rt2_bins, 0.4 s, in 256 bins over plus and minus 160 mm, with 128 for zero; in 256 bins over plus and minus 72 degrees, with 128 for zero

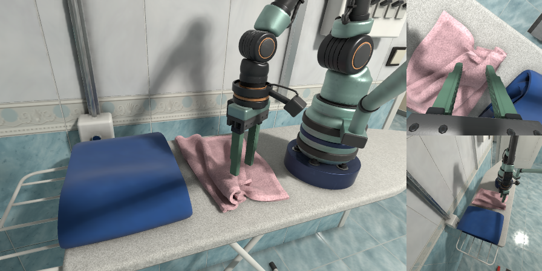R 159 198 961, -2 -2 -100, 32 95 -3, 40. Camera 69 610 1244, 36 -81 -47, -90 -43 5

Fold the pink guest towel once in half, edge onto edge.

0 130 152 128 130 127 186 114
